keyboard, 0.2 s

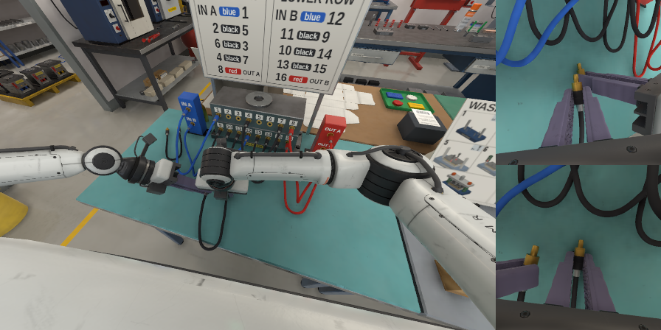R -70 499 272, -4 95 30, 99 7 -9, 15. L -132 458 261, 69 71 12, 72 -67 -18, 15. Base. Head 10 52. Camera 1365, 0 79 62, 100 0 0

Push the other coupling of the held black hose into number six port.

R> d1 r7 x15 L> r6 x15
